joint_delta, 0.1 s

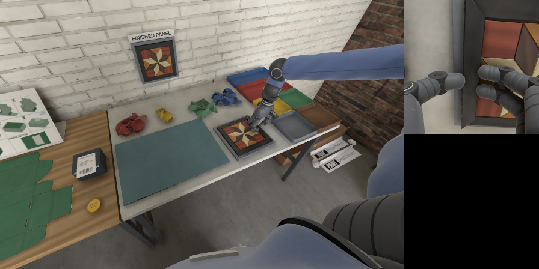R joints 102 67 -123 102 -66 -1 25, 682 -553 830, 3 0 -100, -15 99 0, 17, tips 0 -21 159, 15 19 161, -15 19 161. Torso joints 722. Camera 130 -34 1536, 63 -21 -74, -31 -95 0

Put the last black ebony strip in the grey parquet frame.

R498490499490490510501485t500510495i500492496m500492496
